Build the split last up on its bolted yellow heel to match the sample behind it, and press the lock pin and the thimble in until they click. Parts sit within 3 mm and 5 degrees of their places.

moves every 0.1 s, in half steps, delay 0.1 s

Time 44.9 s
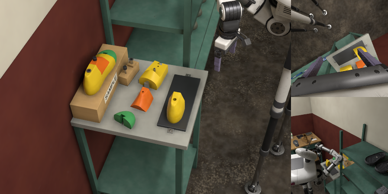C548 R562780543500600499442500418110e555741631

hold
B500501500
B499503500
B498505500
B498507500
B497509500
B497510500
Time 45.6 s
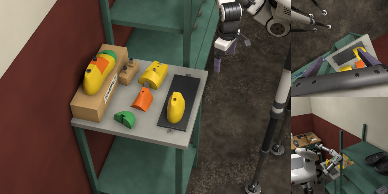C548 R561780542500600500442500418110e555741629

B497509500
B498507500
hold
hold
hold
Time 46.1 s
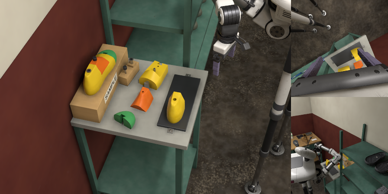C548 R560781538501600500442500418110e554741625

hold
hold
hold
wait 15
B494500500
B480501500
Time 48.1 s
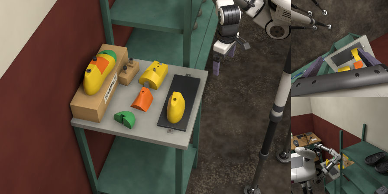C548 R560781538500600500442500418110e554741625

B463502500
B452503500
B450503500
B458502499
B473501499
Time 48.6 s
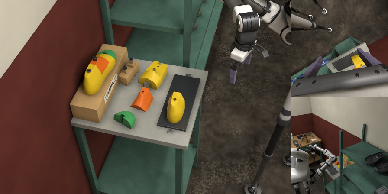C548 R577780524500600500442500418110e570741612

hold
B500503500
B503508500
B501513500
B499517501
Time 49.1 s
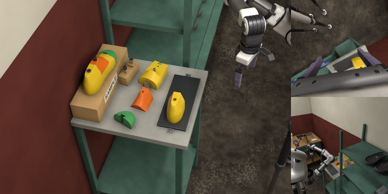C548 R577781522500600499442500418110e571741609

B497520500
B497524500
B497528500
B497532500
B497535500
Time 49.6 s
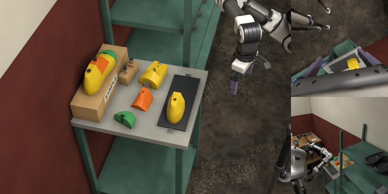C548 R572780512500600499442500418110e566741601

B497538500
B497541500
B496543500
B496544500
B496546500
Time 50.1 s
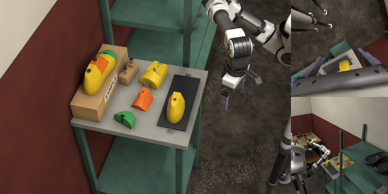C548 R560781493500600500442500418110e554741580

B496547500
B496548500
B496548500
B496548500
B496547500
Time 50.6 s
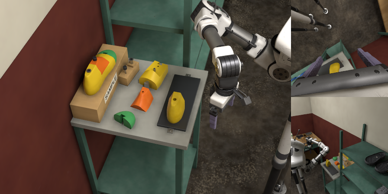C548 R549780474500600500442500418110e544741564

B497546500
B497545500
B497543500
B496541500
B497538500
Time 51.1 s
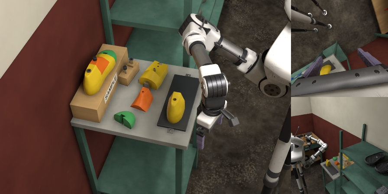C548 R538781455501600500442500418110e533741544

B497535499
B497532499
B497529500
B498526501
B499521500
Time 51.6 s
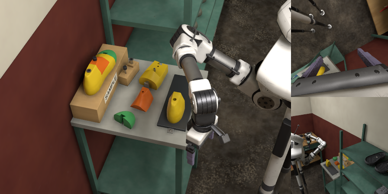C548 R529781439500600500442500418110e522741527

B499517500
B499513500
B499509500
hold
hold
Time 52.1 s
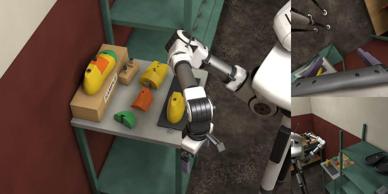C548 R525781434501600500442500418110e519741522

hold
hold
hold
R499502506500502500500e495510505
R496506520500504500500e489526512
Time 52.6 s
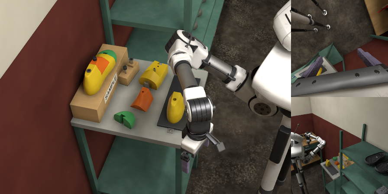C548 R526781435500600500442500419110e519741522

R490514547500512500500e491542541
R484522576500520500500
R478530608500528500500
R476536626500534500500e558526626
R474540634502536498500e571528629
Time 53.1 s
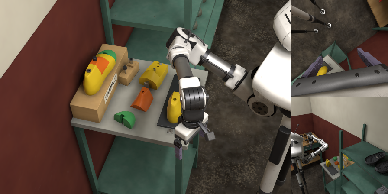C548 R522786452500600499430499429110e521749535

R474538636502536498500e579536621
R472538635502534500500e585542612
R472538637500536500500e601534605
R472540637500536500500e620508590
R474540636502536498500e623502577
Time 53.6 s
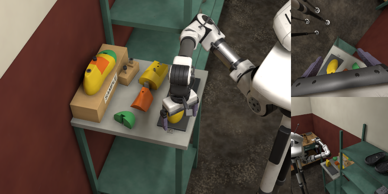C548 R514797489500600499410500457110e548758570

R474538636502536500500e610518562
R472538635502536500500e595536552
R472538637502536500500e598512539
R472538637502536500494e595496526
R472536637502536500500
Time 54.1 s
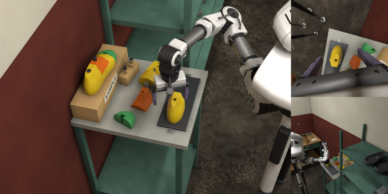C548 R509805520501600500401500483110e569762581

R472538635502536500500
R472540635500536500504
R472538635502536502500
R472538637502536502500
R470538637502534500500
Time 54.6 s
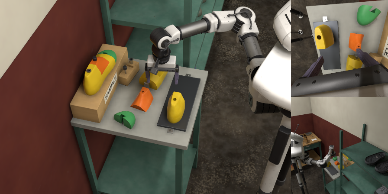C548 R501816558500600500402500518104e586768586

R470538637502534500500
R470538633502536500500
R473538623502534502500
R474540607502528502500
R480536576502520500500
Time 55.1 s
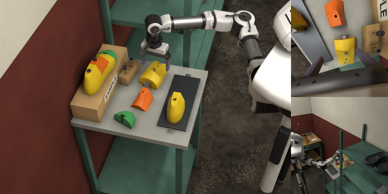C548 R495826589500600499411501545104e585773587

R487528544502512500500
R492518517
R495508505
hold
hold
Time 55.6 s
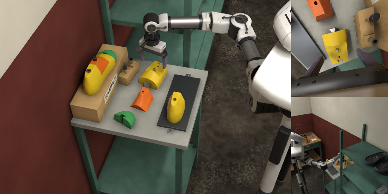C548 R494831595500600500413500550104e583775587

hold
R500502498
R503508496
R506522493
R506536491
R506546493
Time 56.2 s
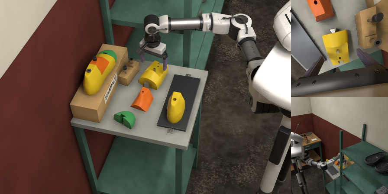C548 R494833594500600500413500550104e583776587

R505548497
R502544498
R500540500
R498536500
R500534500
